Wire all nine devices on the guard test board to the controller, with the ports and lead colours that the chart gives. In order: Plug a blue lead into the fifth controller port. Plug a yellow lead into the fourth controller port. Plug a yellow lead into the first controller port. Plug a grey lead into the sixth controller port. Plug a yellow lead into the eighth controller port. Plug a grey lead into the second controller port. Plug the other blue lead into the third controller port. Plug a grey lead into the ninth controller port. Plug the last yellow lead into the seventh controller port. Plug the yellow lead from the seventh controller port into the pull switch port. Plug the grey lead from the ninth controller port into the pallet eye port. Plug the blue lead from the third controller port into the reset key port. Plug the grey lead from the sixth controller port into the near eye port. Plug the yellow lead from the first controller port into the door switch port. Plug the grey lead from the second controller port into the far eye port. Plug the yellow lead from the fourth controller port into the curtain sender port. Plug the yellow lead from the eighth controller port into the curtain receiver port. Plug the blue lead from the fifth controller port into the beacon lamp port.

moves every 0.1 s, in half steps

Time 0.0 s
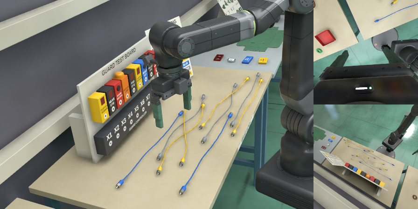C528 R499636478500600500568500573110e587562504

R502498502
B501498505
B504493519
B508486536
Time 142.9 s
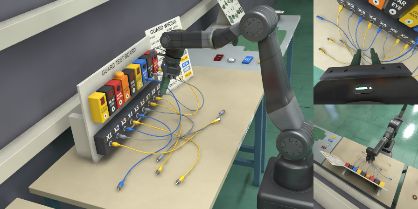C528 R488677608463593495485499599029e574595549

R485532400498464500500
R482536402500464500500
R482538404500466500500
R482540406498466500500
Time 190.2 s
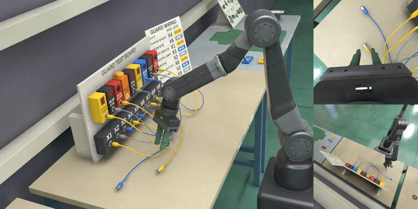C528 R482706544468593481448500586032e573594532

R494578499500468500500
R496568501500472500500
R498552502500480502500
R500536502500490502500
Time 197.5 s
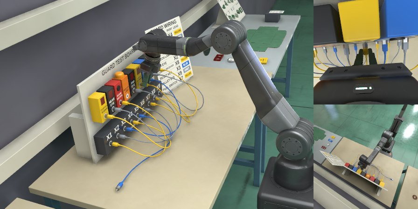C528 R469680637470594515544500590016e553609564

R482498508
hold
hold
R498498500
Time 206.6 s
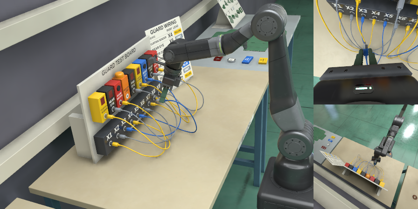C528 R485679594464593507519500598016e580592540

R413484561500534500500
R412490555502532502500
R421500544502526502500
R435508537502518502500
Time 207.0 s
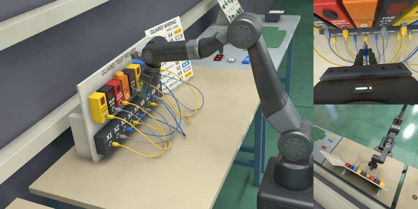C528 R467678606466593515540500592016e563599547

R456510525
R475510513500502500500
R489506506
hold
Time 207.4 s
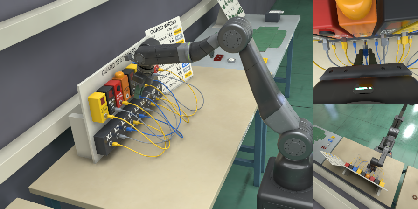C528 R461681608467593515542500591016e556603550

R500498500502500502500
hold
R502498498
hold
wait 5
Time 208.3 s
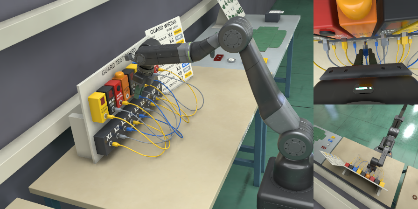C528 R461681608466593516542500591016e556603550

R490500500498500498500
R479500502
R479502504
R487498505500502500500
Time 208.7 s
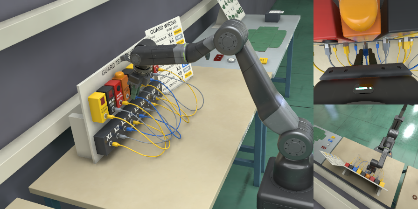C528 R457681609467593515543500591016e553605551

R489496506
R486498507
R484498507
R482498508
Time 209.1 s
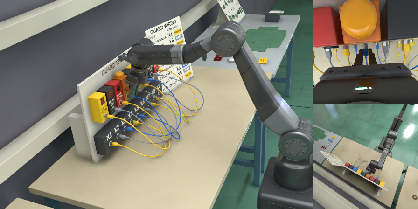C528 R456681610469594515543500590016e550607552

hold
hold
R498498500
R505498497
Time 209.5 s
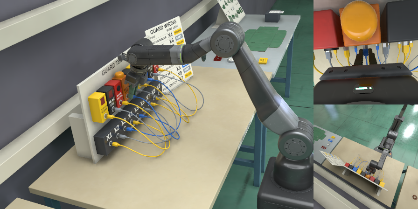C528 R455681610468593515543500590016e549607552

R505498495
hold
hold
R505498497500498500513
hold
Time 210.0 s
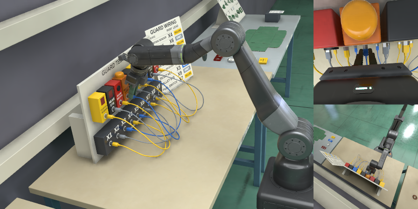C528 R455681610467593516543500590016e550606552

hold
hold
hold
hold
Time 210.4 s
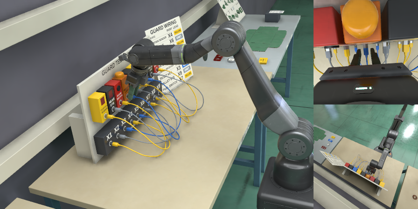C528 R455681610467593516543500590029e551606551

R507492495
R519480490
R534464483500500500504
R550456478
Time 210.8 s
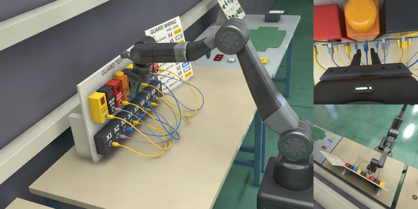C528 R459677608467593516543500590029e555603550

R564456471500500500521
R578460464
R587464458500500500528
R589468456
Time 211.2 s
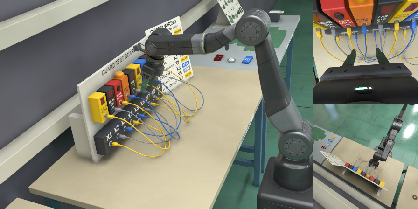C528 R475668601467593516543500590069e571595543

R591470456498500498519
R591470456
R587470458500500500516
R580472462500500500500
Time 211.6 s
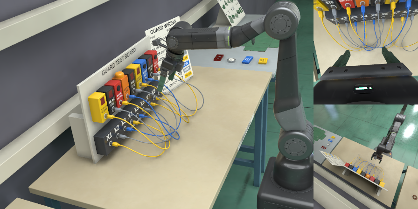C528 R495662591467593516543500590105e591590534

R564478469498500498505
R544486479
R523492489
R509496496
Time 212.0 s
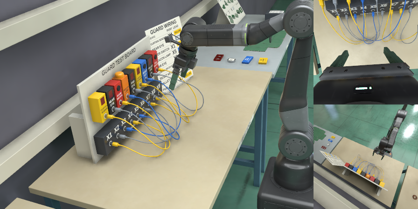C528 R505658587467593515543500590110e602589530

hold
hold
hold
hold
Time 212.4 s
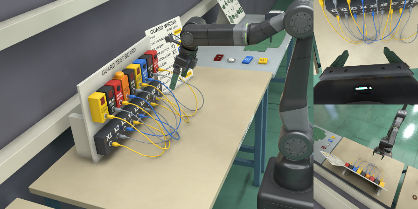C528 R505658586468593515543500590110e602589530

R500500500
hold
R500500500
hold
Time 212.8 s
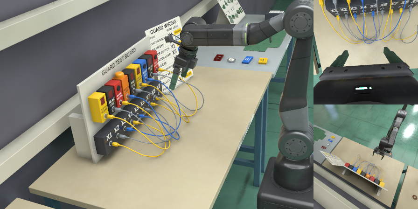C528 R505658587468593515543500590110e602589530

hold
hold
hold
hold
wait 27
done
